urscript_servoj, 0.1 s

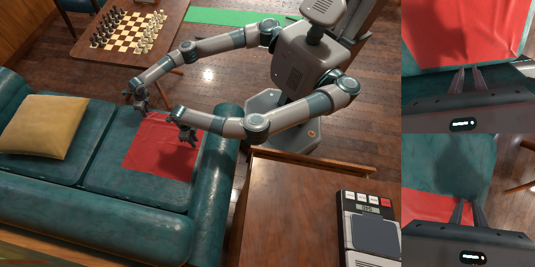R joints 77 31 -76 43 -107 84 55, 802 -415 465, 6 -6 -100, -68 -73 0, 26. L joints 93 -3 -106 57 104 -90 13, 663 -41 528, -15 15 -98, -71 -71 0, 26. Torso joints 317. Camera 885 471 1604, -22 -44 -87, -85 52 -5
servoj([1.3422, 0.5379, -1.3212, 0.7506, -1.8758, 1.4613, 0.9540]) # right
rq_move(204) # right
servoj([1.6251, -0.0481, -1.8478, 0.9990, 1.8157, -1.5676, 0.2276]) # left
rq_move(204) # left
set_torso([0.317])

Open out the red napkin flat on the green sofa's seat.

servoj([1.3359, 0.5440, -1.3208, 0.7565, -1.8747, 1.4573, 0.9538]) # right
rq_move(200) # right
servoj([1.6249, -0.0485, -1.8479, 0.9980, 1.8157, -1.5678, 0.2270]) # left
